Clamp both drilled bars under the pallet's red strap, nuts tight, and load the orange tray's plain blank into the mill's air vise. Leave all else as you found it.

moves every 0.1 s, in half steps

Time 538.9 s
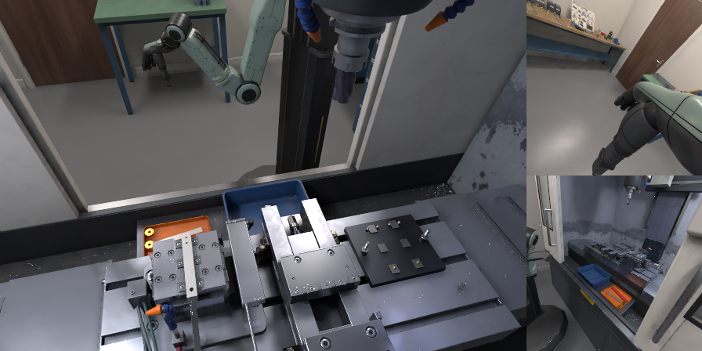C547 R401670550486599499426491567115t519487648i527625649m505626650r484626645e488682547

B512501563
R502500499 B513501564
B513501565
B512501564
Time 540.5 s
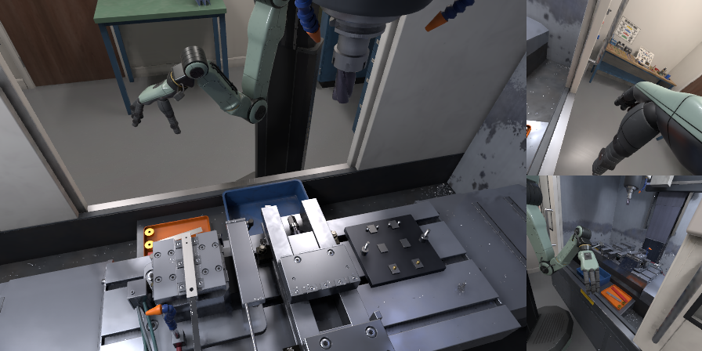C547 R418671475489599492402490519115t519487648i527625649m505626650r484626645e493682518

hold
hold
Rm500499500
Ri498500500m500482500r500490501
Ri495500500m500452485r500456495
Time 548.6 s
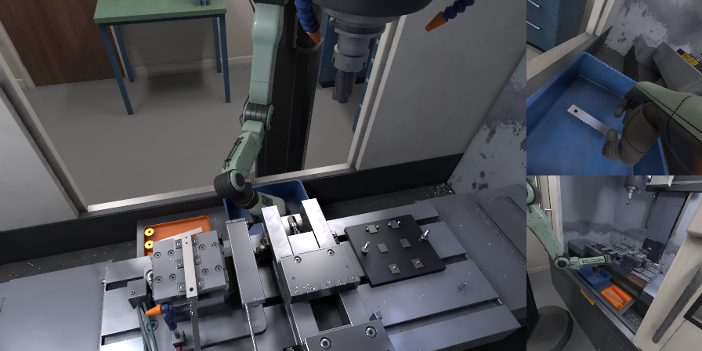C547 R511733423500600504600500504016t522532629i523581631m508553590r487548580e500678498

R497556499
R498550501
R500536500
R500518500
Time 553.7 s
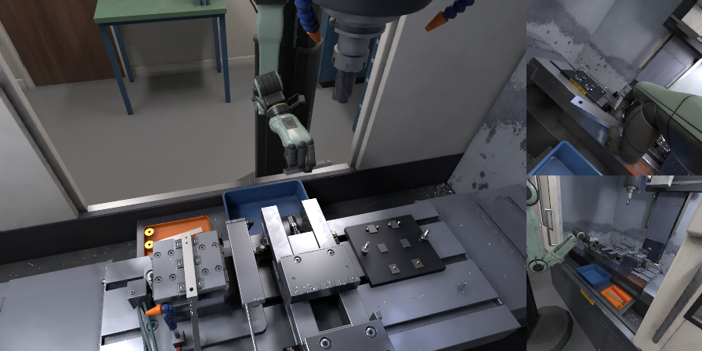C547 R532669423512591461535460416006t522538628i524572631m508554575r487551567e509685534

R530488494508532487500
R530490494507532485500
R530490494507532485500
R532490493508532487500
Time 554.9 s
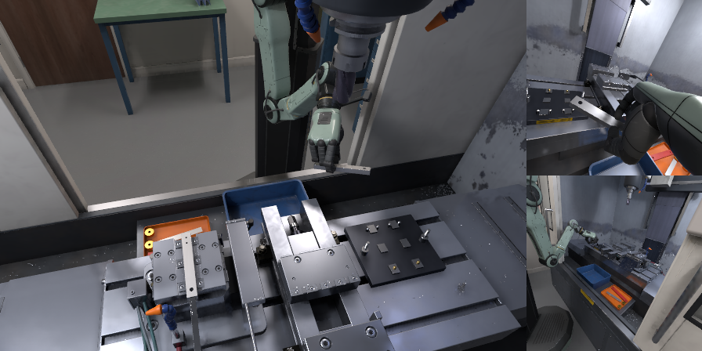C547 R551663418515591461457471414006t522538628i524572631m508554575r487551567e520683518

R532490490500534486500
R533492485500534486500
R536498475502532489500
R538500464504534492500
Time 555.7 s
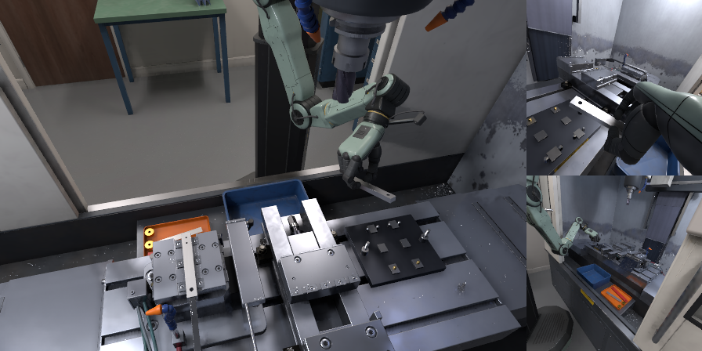C547 R568664402506592461415484450006t522538628i524572631m508554575r487551567e544670494

R530514434516522499500
R527514440516518499500
R524514443515518497500
R521514446515516497500
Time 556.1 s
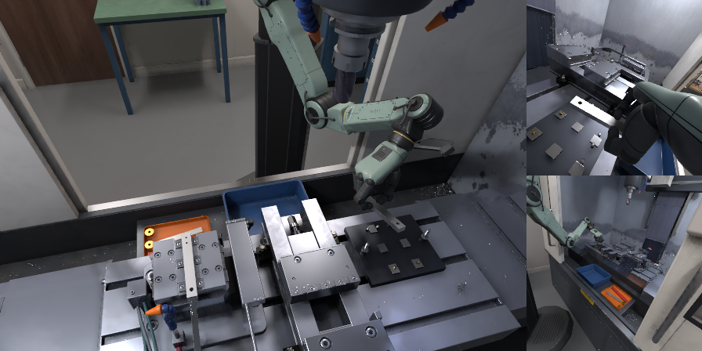C547 R573667390501596471408489461006t522538628i524572631m508554575r487551567e553657479

R519516453515514497500
R517516457512514496500
R516518463512512496500
R513526474516510499500
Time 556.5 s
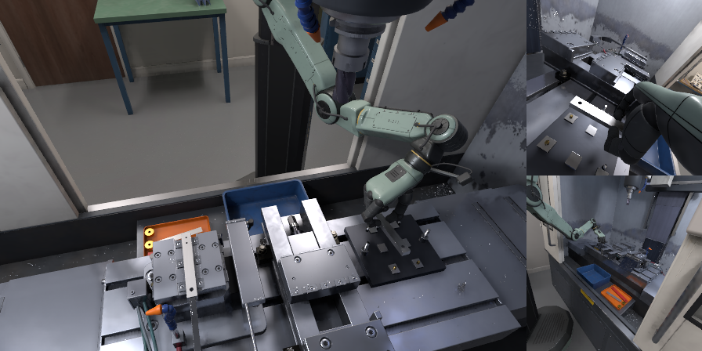C547 R578672379500598483404495473006t522538628i524572631m508554575r487551567e558642468

R510534483517510500500t503512495i503487492r500501500
R504532492516506501500
R500526500513504501500
R499516503507502500500
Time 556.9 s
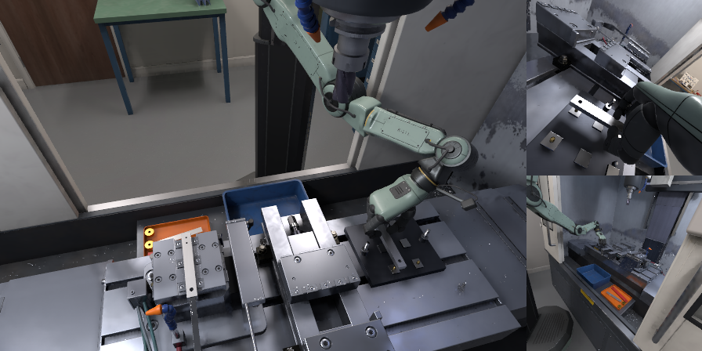C547 R579679377498600495402497479006t523538628i525571630m508554575r487552567e561631461

hold
hold
hold
R498508501497498499500
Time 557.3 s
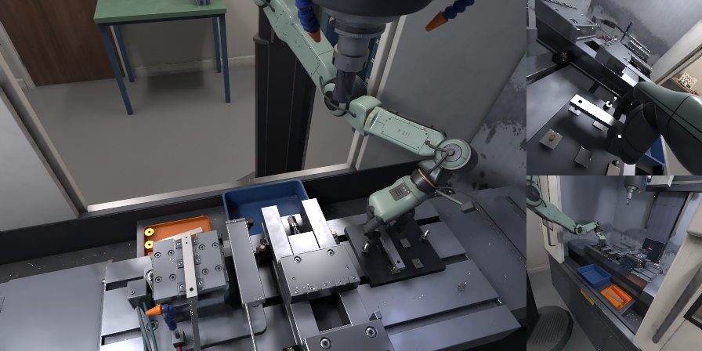C547 R579680377498600496402497478006t523538628i525571630m508554575r487552567e561631461

R498514501
R498512501
R499508498
R499506498497502499500
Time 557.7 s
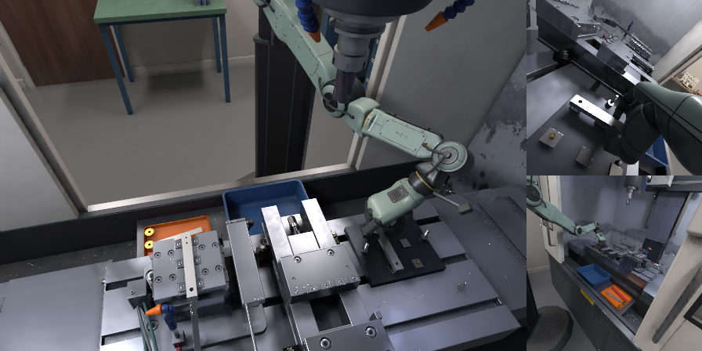C547 R579682377498600495403497478006t523538628i525571630m508554575r487552567e560633461

R497504499
R498504501500498500500
R498504501
R498504501497498499500
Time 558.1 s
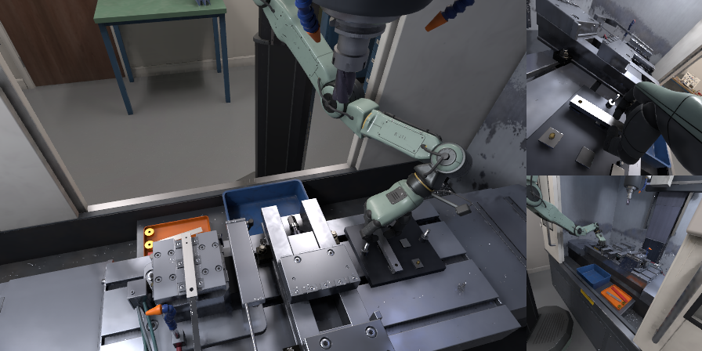C547 R578684377498600494403497477006t523538628i525571630m508554575r487552567e560634462

R497504499497498499500
R498504501497498499500
R498502501497498499500
R498504501
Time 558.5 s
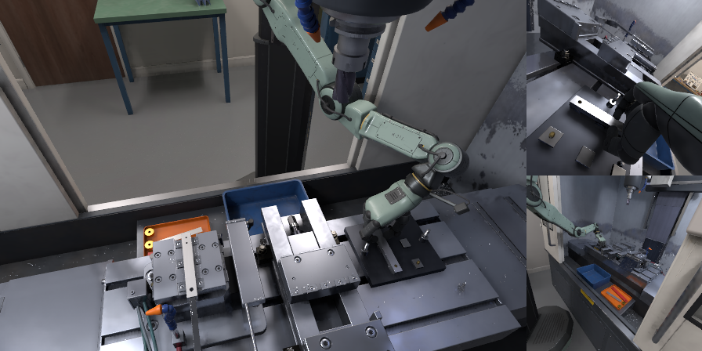C547 R578685377499600492403497476006t524537628i525571630m508554575r487552567e559636463

R497506499497498499500
R497506499
hold
hold
R497500499t500512496
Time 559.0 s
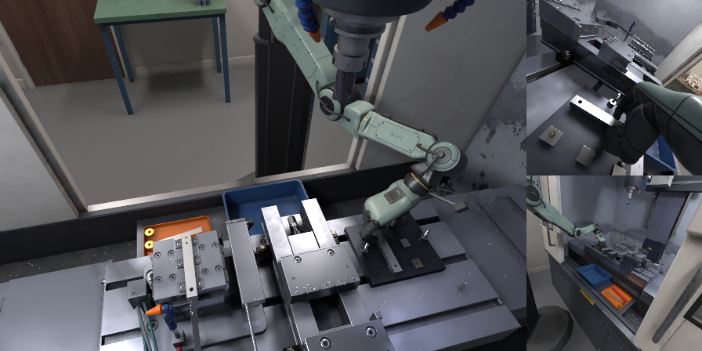C547 R578685377499600491403497475006t524537628i525571630m508554575r487552567e559638464

R497496499
hold
R496498501500498500500
R496498501
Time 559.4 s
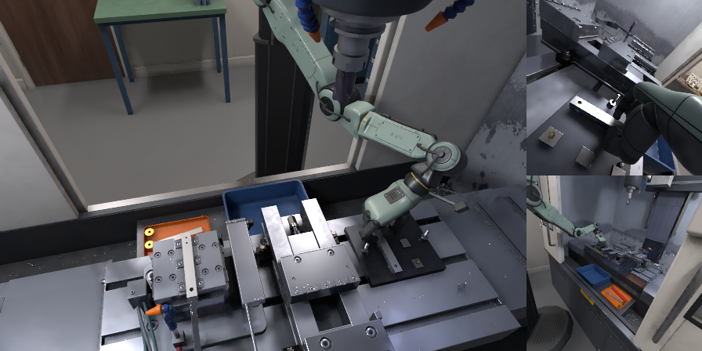C547 R578684377499600491403497474006t524537629i525571630m508554575r487552567e558638464

R497500499500498500500
R498502501
R498504501
hold
hold
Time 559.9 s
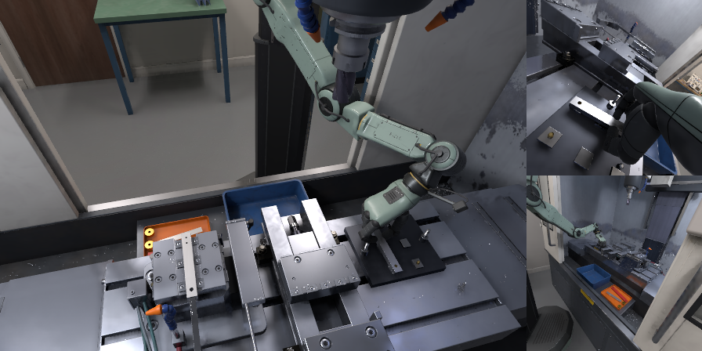C547 R578684377499600491404496474006t523537629i525571630m508554575r487552567e558638464

R498506501
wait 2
R498500501
R500496500
R501496502500502500500
R502496503499504498500
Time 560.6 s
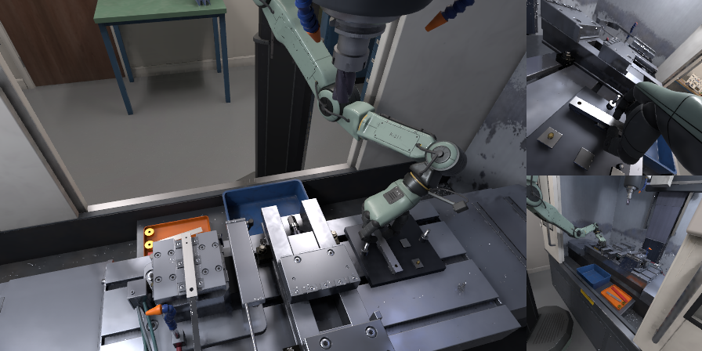C547 R578684377499600491403496474006t523537629i525571630m508554575r487552567e558638464

R504498502499504498500
R502500503500504500500
R501500502
R501502502
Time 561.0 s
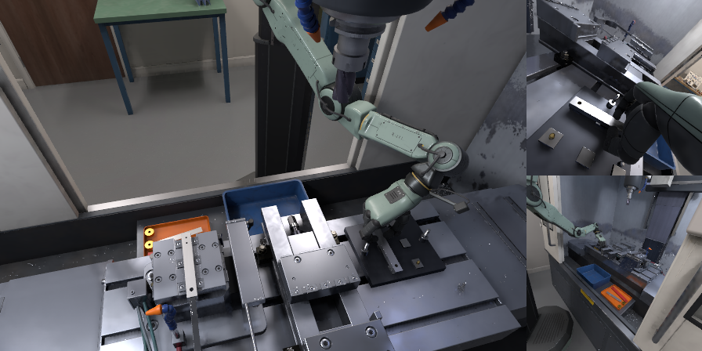C547 R578684377499600491403497477006t523537629i525571630m508554575r487552567e559637464

R500504500
hold
R498502501t501513495i502488494
hold
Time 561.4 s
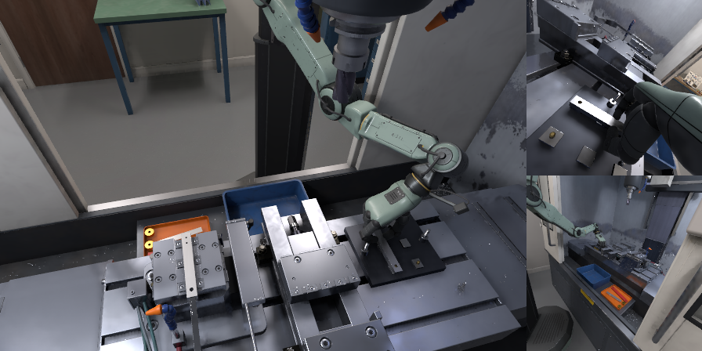C547 R578685377499600491403497477006t523537629i525571630m508554575r487552567e559637464

hold
hold
R499498498
R499496498
R497496499500498500500
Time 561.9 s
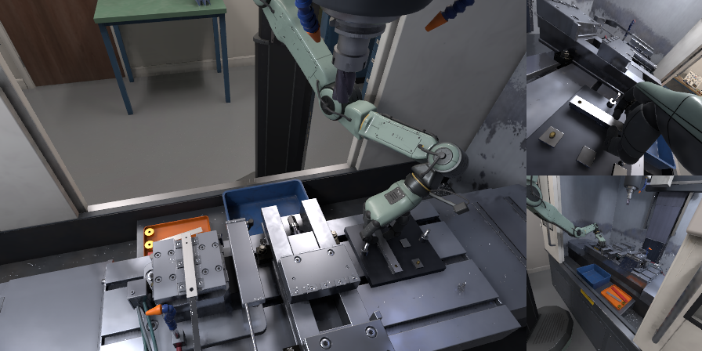C547 R578685377499600491403497477006t524538629i526571630m508554575r487552567e559637464

R496498501500496500500
R496498501500496500500
R494500499
R494502499500498500500
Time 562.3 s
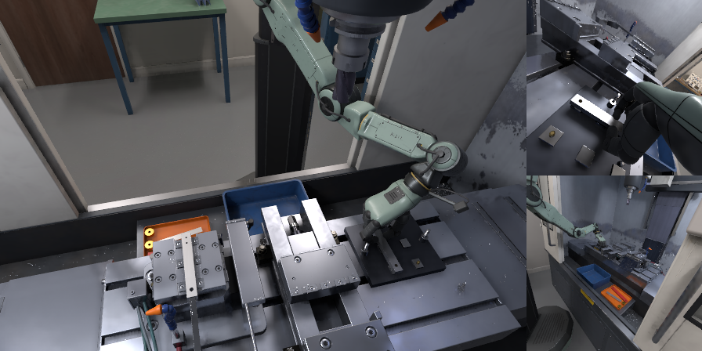C547 R578685377499600491403497475006t524537629i526571630m508554575r487552567e558638464

R494504499
hold
R497500499
hold
hold
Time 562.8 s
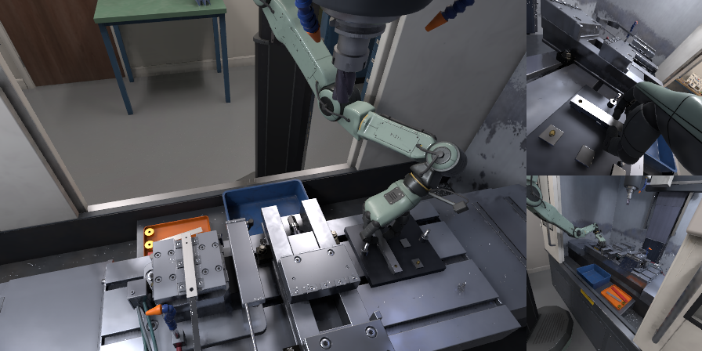C547 R578685377499600491403497474006t524537629i526571630m508554575r487552567e558638464

Rt500507497i500494497
Rt500501500i500499500
Rt500499500i500501500
hold
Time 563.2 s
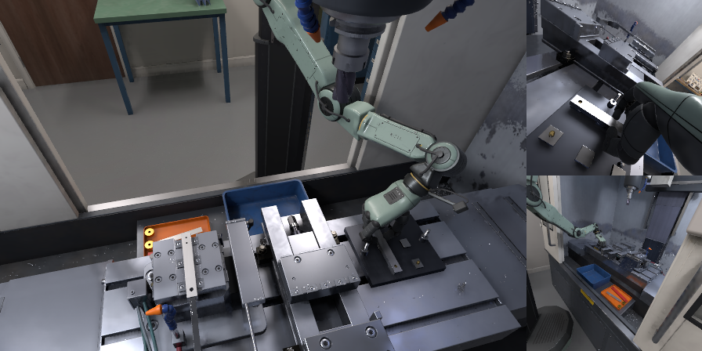C547 R578685377499600491403497474008t524536630i526572631m508554575r487552567e558638464

Rt500499499i500501499
R497502499i500501500
Rt500495501i500505500m500500501r500500501
Rt499493500i498508500m500499506r500498505
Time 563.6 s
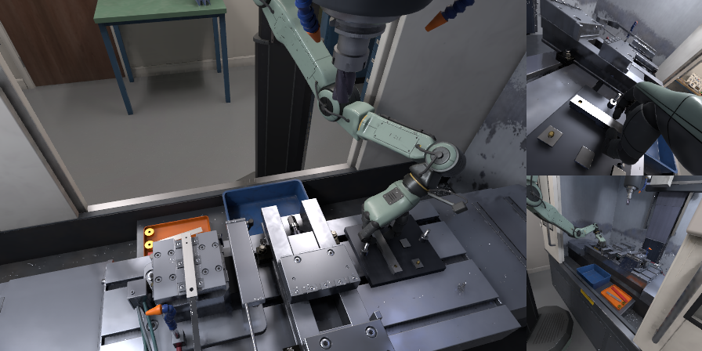C547 R578685377499600491403497474014t524532630i526575631m508554576r487552568e558638464

Rm500499507r500499506
Rt499499499i498504500m500500507r500499506
R501490502t499503500m500500507r500499506
R501472502t499504500i499500500m500499506r500498505
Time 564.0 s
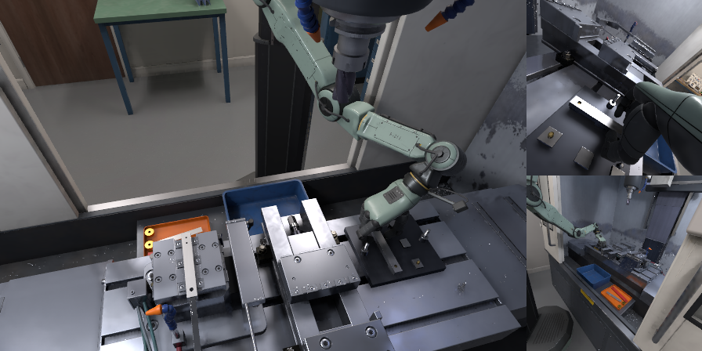C547 R578684377499600491403497474018t523530629i524581631m508553586r487550576e558638464

R499456503493500497500m500499505r500498504
R498444508485500496500
R495438513478502493500
R494434516472502490500r500500501
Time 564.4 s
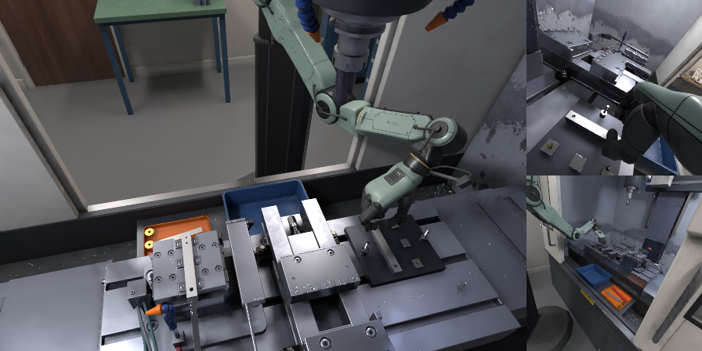C547 R577670378503597478403498475015t522532629i523580630m508552590r487548579e557643468

R491432518468502488500
R480430516468502488500
R460432513469502490500
R434440507470502492500
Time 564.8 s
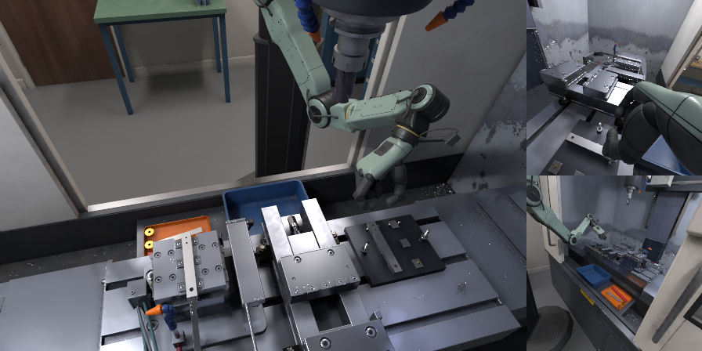C547 R571655381511588454403500476015t522532629i523580630m508552590r487548580e553653475

R411450498475502493500
R401464493485502496500
R396474489489500498500
R396478487490500500500
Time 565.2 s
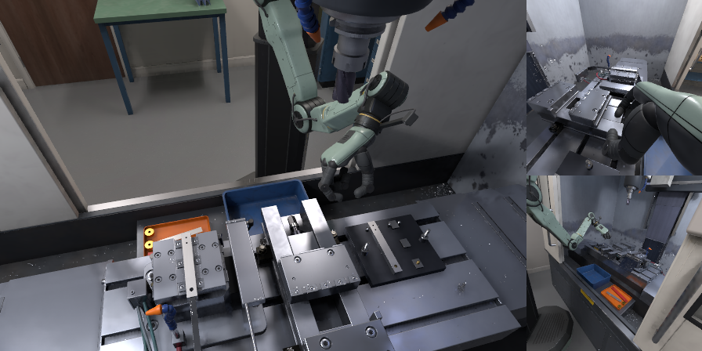C547 R549647379514582444403501476015t522532629i523580630m508552590r487548580e542660477

R396480487492502498500
R398480483494502499500
R398484478496500501500
R397488474
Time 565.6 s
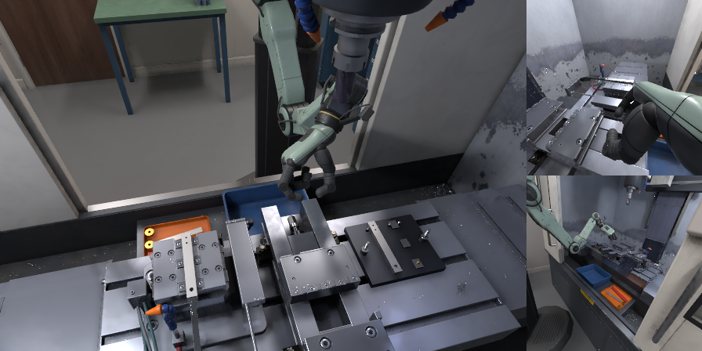C547 R526643375515579441403500476015t522532629i523580630m508552590r487548580e530663475

R397490471500502500500
R401492466503502501500
R402494463504500502500
R401498459505500504500
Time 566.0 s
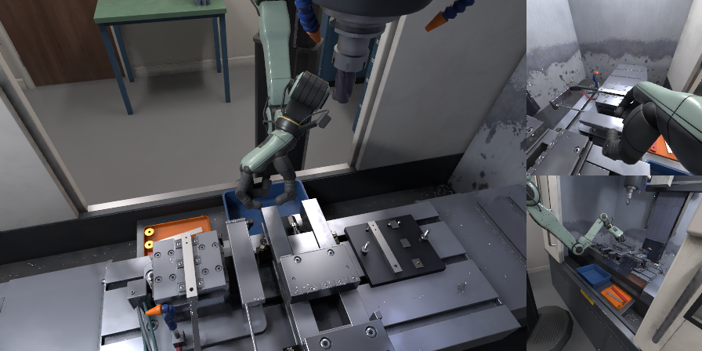C547 R504641367514581443403500476015t522532629i523580630m508552590r487548580e519661469

R403498458507502503500
R403500458507502503500
R403500455507500503500
R403502455507500503500
